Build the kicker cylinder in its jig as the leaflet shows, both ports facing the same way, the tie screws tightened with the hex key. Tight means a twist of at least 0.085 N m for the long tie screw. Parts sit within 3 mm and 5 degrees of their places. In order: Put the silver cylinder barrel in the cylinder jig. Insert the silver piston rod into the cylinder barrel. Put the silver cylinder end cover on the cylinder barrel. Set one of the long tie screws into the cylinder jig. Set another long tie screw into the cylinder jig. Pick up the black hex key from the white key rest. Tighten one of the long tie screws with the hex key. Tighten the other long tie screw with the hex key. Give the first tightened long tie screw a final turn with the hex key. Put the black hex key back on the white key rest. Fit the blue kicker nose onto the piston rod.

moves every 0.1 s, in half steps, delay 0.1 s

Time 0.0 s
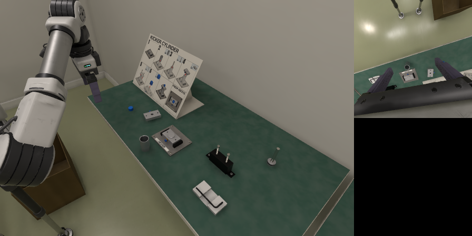C541 R432595389500600500445500583110e428580310

hold
B501499500
B503495500
B506491500
B510486500
B513481500
B516477501
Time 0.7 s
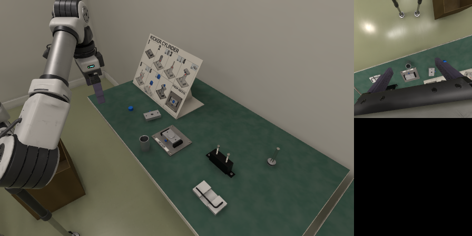C541 R436595388500600500445500583110e432580308

B518473501
B521470500
B523467500
B525464501
B527461501
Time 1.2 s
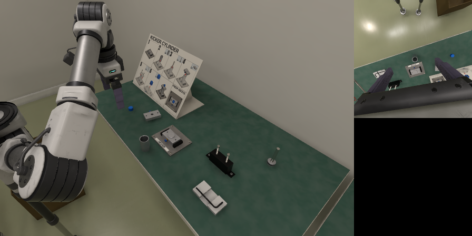C541 R453595381500600500445500583110e449580302

B528459500
B529458500
B529458501
B530457501
B530457501
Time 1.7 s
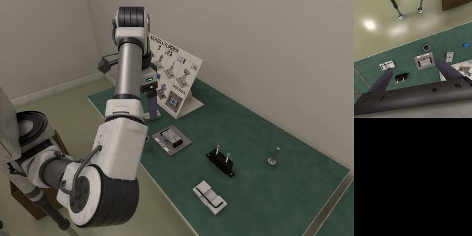C541 R478595371500600500444500583110e474580292

B529458500
B528459500
B527460501
B526462501
B525465500
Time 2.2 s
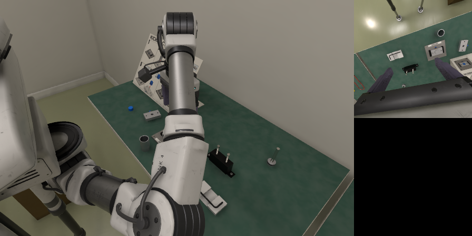C541 R504595361500600500444500583110e500580282

B522468500
B520472501
B517475501
B514479500
B511483500
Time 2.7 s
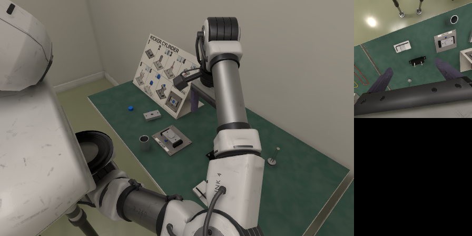C541 R523595354500600500444500583110e519580275

B509488500
B505493500
hold
hold
hold
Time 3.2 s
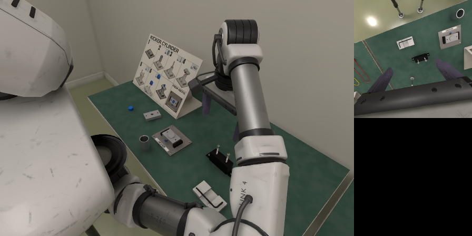C541 R530595352500600500444500583110e526580272

hold
hold
hold
hold
E509504
E532514
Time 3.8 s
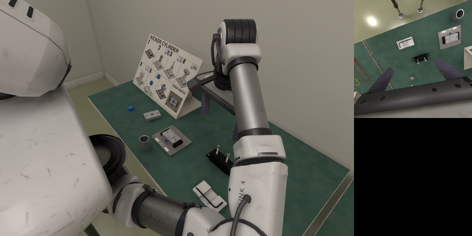C541 R529595352500600500444500583110e526580272

E559526
E576534
E572532
E548521
hold
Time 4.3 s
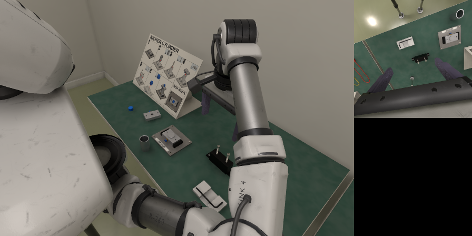C541 R529595352500600500444500583110e526580272

hold
hold
hold
hold
hold
R491506505e494492497
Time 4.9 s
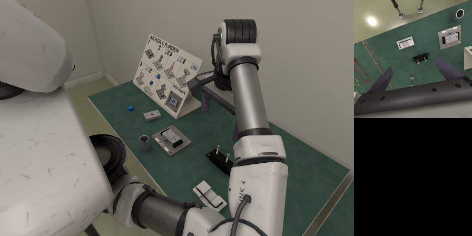C541 R529595352500600500444500583110e526580272

R479512512500500500496e490484498
R468518519500498500500e494486503
R461524526500498500491
R451530533500498500500
R443534538500498500496
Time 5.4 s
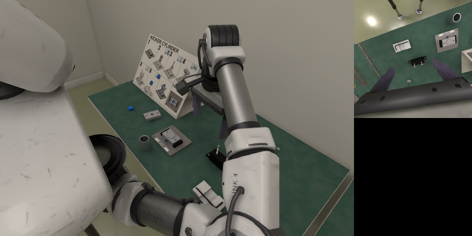C541 R522600357500600500443500582101e525577273

R438536540501496501500e509486527
R437538538501496501496e506482530
R437540538
R438540540500498500496
R438540540500496500500e528502559
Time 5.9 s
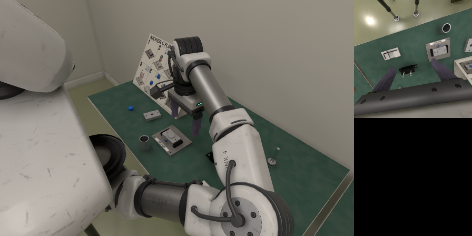C541 R505610367500600500441500581089e527573281

R437540538501496501495e542522573
R437538541e539520579
R438536543501498501496e531514587
R440536544500496500500e528514593
R443538544500496500496e525520598
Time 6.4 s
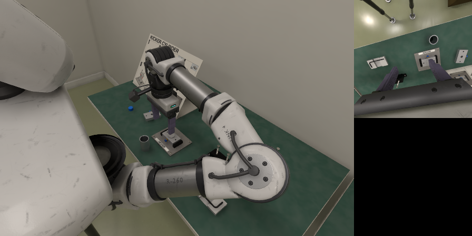C541 R488621379500600500439500579080e536575301

R440538541e518520597
R441540537501498501497e512526596
R450550531e505522581
R460558527e500516564
R471556519e503528552
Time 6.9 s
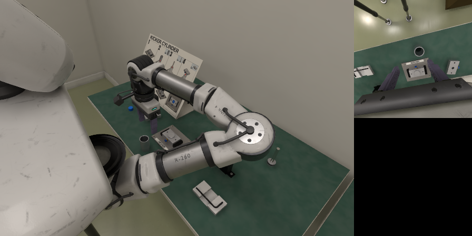C541 R473633389500600500437500578073e540580327

R479550512500498500497e509542547
R484540510e508538537
R490528507e502518520
R496514504
hold
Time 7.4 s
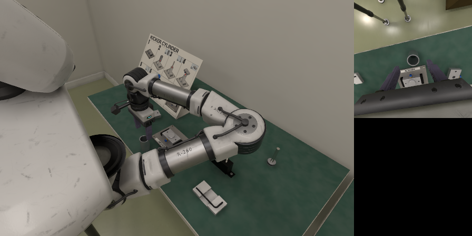C541 R468644392500600499437501577070e541587338

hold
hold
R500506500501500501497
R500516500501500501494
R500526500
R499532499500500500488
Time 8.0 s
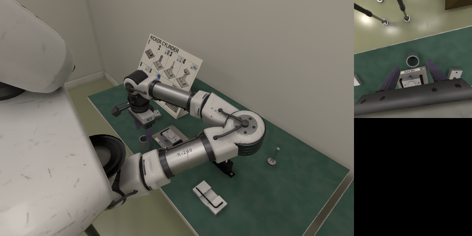C541 R468647392499600500437500577070e541589338

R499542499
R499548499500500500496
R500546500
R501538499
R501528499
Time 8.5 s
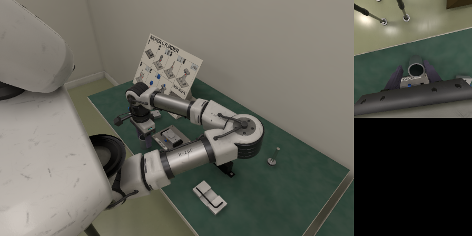C541 R468658392499600500437499578054e542593340

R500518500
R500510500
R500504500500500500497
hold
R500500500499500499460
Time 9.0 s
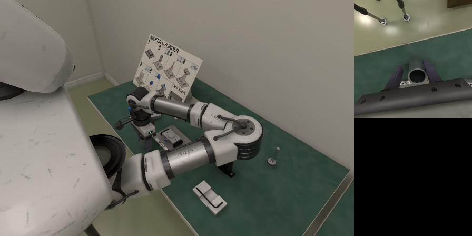C541 R468662392499600500437499578054e542595340

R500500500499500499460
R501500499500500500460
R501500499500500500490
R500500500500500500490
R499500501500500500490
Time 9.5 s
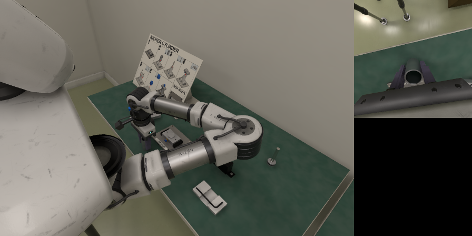C541 R468662392500600500437500578038e542595341

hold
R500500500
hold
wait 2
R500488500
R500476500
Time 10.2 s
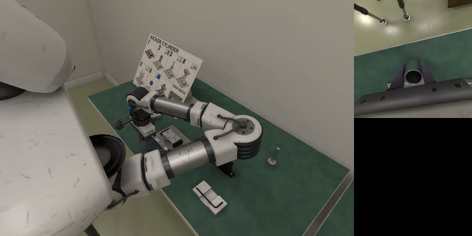C541 R468662392500600500437500578038e542595341

R499464501
R499456501
R506448503
R515448507
R532462513
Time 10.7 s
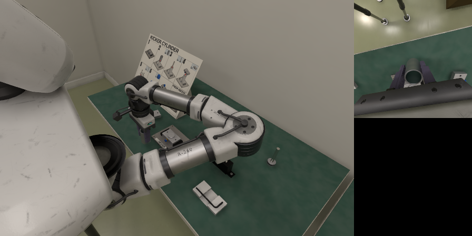C541 R469650392500600500437500578038e542590339

R546478522
R559492527
R566498528
R567500530
R564500530
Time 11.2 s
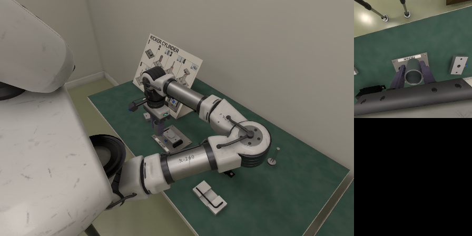C541 R483646399499600500437500578038e543592332

R553504524
R539510518
R522516512
R511520506
hold
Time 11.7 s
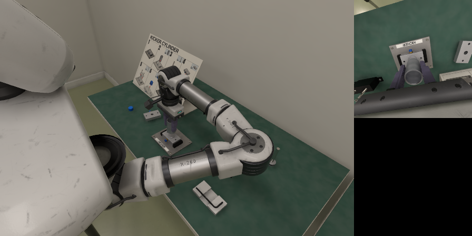C541 R494648404500600500437500578038e545595329

R500504500
hold
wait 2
R499502499
R497506494
R497508494
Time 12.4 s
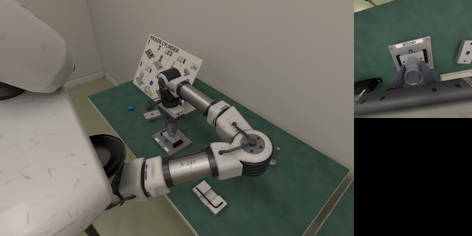C541 R494650404500600500437500578038e545596329

R499508496
R499508499
R500508500
R500506500
R500504500
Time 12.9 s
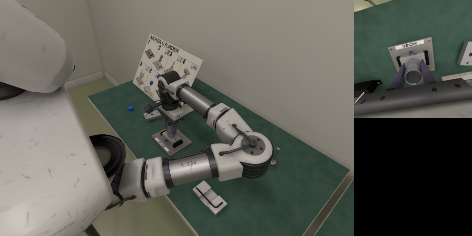C541 R494652403500600500437500578038e545597329

R500504500
R500504500
R500504500
R500504500
R500504500
